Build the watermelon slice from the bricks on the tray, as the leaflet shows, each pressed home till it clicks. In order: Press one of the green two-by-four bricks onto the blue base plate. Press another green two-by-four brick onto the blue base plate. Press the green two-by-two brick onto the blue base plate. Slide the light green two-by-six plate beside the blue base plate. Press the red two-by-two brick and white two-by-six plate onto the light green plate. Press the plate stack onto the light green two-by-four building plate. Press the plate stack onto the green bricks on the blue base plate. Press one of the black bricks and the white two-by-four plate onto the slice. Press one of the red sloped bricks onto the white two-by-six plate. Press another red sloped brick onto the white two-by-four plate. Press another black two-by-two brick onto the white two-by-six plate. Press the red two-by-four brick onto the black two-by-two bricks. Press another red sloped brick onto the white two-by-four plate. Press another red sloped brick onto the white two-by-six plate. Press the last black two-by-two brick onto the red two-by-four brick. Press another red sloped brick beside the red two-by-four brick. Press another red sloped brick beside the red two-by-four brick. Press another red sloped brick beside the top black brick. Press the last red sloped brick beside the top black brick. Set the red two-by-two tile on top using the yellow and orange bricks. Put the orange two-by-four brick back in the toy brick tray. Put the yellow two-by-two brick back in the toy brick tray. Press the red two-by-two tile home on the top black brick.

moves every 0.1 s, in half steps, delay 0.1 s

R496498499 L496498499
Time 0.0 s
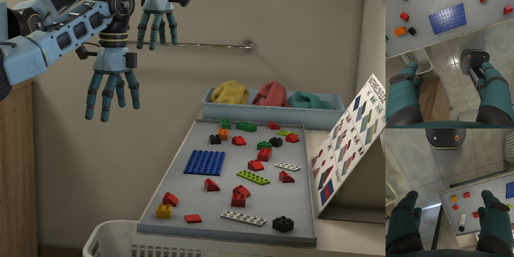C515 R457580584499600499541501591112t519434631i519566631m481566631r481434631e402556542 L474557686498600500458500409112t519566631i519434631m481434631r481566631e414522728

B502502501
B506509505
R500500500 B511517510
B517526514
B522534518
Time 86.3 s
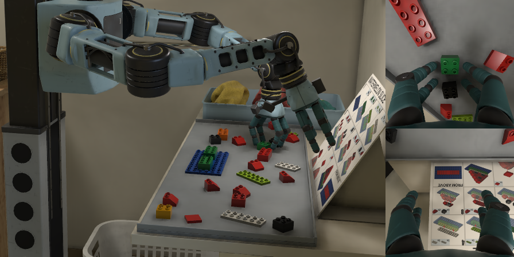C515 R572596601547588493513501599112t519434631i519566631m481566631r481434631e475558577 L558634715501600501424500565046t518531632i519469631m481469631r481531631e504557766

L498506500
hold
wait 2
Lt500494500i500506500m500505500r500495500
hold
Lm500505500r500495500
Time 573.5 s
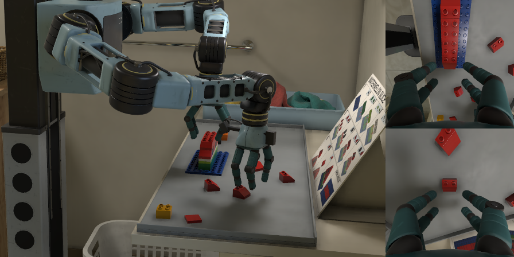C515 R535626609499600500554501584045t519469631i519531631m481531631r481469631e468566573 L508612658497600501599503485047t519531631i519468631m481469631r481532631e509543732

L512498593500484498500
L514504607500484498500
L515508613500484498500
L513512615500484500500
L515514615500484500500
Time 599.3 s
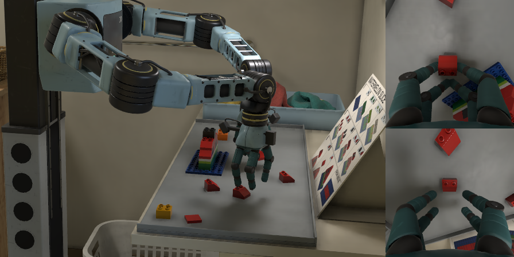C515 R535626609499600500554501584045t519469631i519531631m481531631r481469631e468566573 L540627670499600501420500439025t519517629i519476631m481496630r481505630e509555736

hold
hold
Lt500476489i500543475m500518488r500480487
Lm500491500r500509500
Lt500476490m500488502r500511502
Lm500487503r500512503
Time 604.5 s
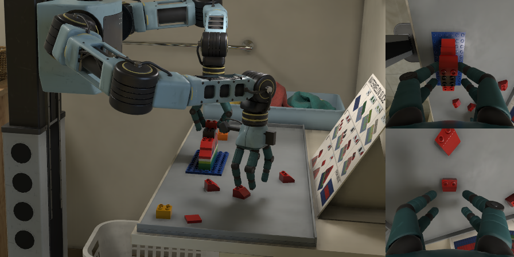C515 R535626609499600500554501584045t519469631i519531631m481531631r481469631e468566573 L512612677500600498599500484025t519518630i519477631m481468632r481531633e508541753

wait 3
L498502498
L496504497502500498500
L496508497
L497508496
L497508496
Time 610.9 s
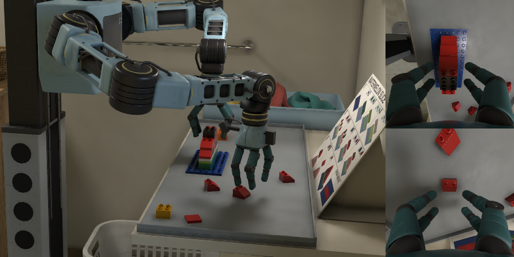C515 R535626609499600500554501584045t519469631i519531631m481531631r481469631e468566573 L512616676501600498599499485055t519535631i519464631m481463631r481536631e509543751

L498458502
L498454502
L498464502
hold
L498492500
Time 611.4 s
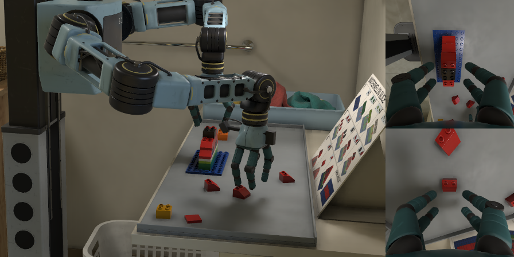C515 R535626609499600500554501584045t519469631i519531631m481531631r481469631e468566573 L511608676501600498599499485055t519535631i519464631m481465631r481536631e508540752

hold
hold
hold
L501496520
L505490540
L515484569500502500500
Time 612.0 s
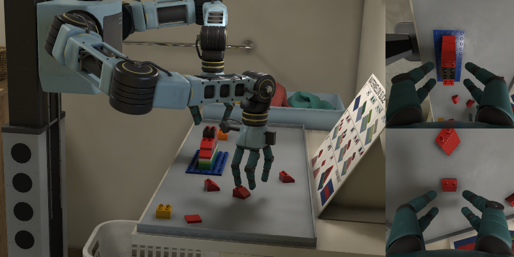C515 R535626609499600500554501584045t519469631i519531631m481531631r481469631e468566573 L512608676501600498599499485055t519535631i519464631m481465631r481536631e508539752

L520480590500504500500
L524482608500506500500e466492595
L523486614500508502500
L523490616500510502500
L525492616502510502500
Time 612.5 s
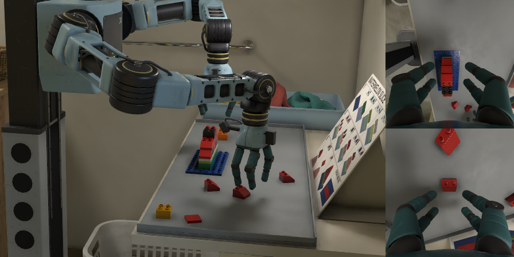C515 R535626609499600500554501584045t519469631i519531631m481531631r481469631e468566573 L516604694501600498598499482055t519535631i519464631m481465631r481536631e502538770

L525492616502510500500
L527492615502510500500
L527492615502512500500
L525492614502512500500
L521494598
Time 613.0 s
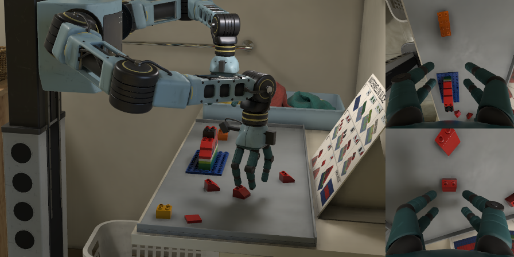C515 R535626609499600500554501584045t519469631i519531631m481531631r481469631e468566573 L522603718500600497597499475055t519535631i519464631m481465631r481536631e490540788

L516494575502506500500
L510496545
hold
hold
hold
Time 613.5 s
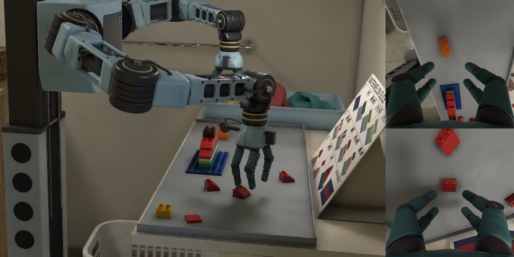C515 R535626609499600500554501584045t519469631i519531631m481531631r481469631e468566573 L525602733500600498595499470055t519535631i519464631m481465631r481536631e482542796

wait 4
L498500498
hold
hold
hold
R496504501
R494508501500502500500
R490518501500504500500
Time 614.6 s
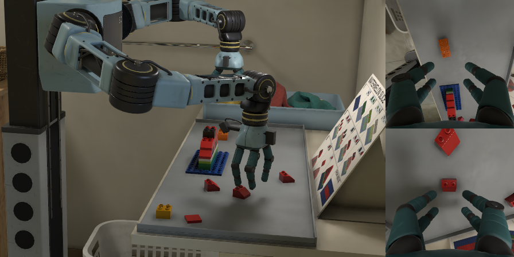C515 R535626609499600500554501584045t519469631i519531631m481531631r481469631e468566573 L525602732500600498595499470055t519535631i519464631m481465631r481536631e482542796

R490526501500506500500
R490532501
R492532501
R494528501
R496522503
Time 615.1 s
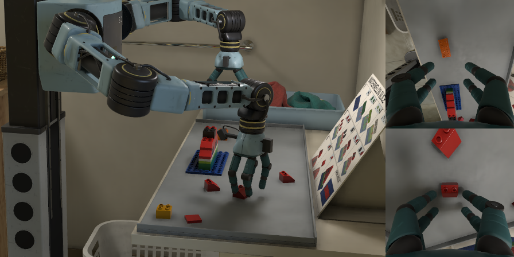C515 R534631610499600499556501583046t519469631i519531631m481531631r481469631e468568573 L525602732500600498595499470055t519535631i519464631m481465631r481536631e482542796

hold
hold
hold
hold
Rt500505500i500495500m500495500r500505500
hold
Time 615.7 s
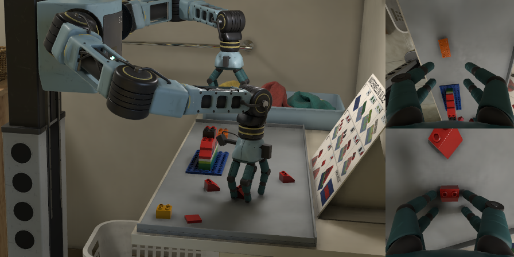C515 R533634610499600500556501583045t519469631i519531631m481531631r481469631e468569573 L525602732500600498595499470055t519535631i519464631m481465631r481536631e482542796

Rt500505500i500495500m500495500r500505500
Rt500505500i500494500m500495500r500505500
Rt500505500i500494500m500495500r500505500
Rt500505500i500494500m500494500r500505500
Rt500505500i500494500m500495500r500505500
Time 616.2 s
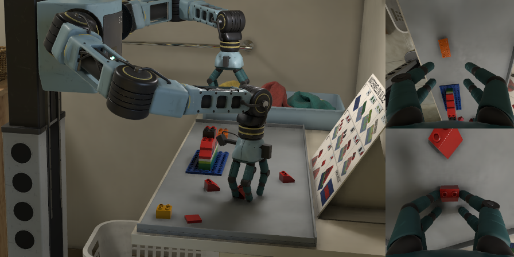C515 R533634610499600500556501583030t519477631i519523631m481524631r481477631e468569573 L525602732500600498595499470055t519535631i519464631m481465631r481536631e482542796

Rt499500500i500499500m500495500r500505500
Rm500495500r500505500
Rt500499500m500495500r500505500
Rm500495500r500505500
Rm500495500r500505500
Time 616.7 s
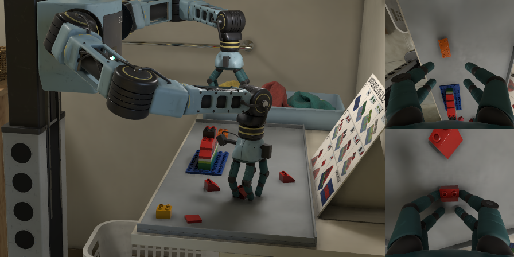C515 R533634610499600500556501583030t518477631i519523632m481517631r481483631e468569573 L525602733500600498595499470055t519535631i519464631m481465631r481536631e482542796

Rm500495500r500505500
Rm500495500r500505500
Rm500495500r500505500
Rm500495500r500505500
Rm500495500r500505500
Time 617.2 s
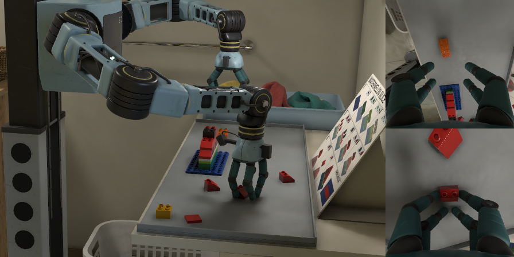C515 R534634610499600500556501583030t519476632i519523632m481510631r481490631e468569573 L525602732500600498595499470055t519535631i519464631m481465631r481536631e482542796

Rm500495500r500505500
Rt500509497i500487496m500490495r500510495
Rt500519493i500472488m500477486r500523486
Rt500528487i500460477m500466473r500534473
R498498498t500528486i500458473m500464470r500535470
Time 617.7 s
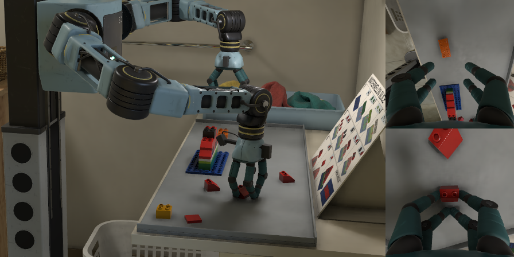C515 R533634610499600500556501583026t519479630i519521631m481505630r481495630e468569573 L525602732500600498595499470055t519535631i519464631m481465631r481536631e482542796

R498494498t500528487r500535471
R498488500i500457473m500465471
R498482500
R498476500
R498470500
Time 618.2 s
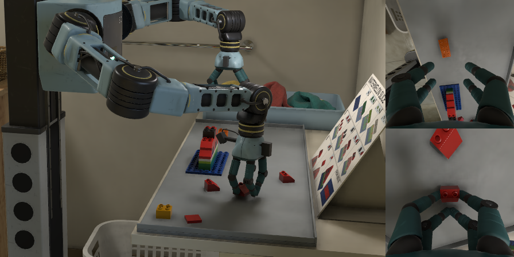C515 R533632610499600500556501583025t519480630i519521631m481505630r481496630e467569573 L525602732500600498595499470055t519535631i519464631m481465631r481536631e482542796

R498466500
R498464500
R498470500
R498480500
hold
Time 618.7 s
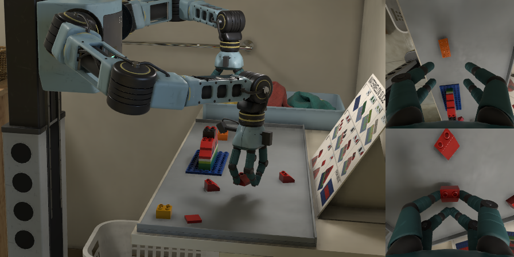C515 R533626610499600500556501583025t519480630i519521631m481505630r481496630e467567572 L525602732500600498595499470055t519535631i519464631m481465631r481536631e482542796

hold
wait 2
Rt500525490m500499497r500501497
Rm500509501r500491501
Rm500509501r500491501
Rt500526489m500511502r500489502
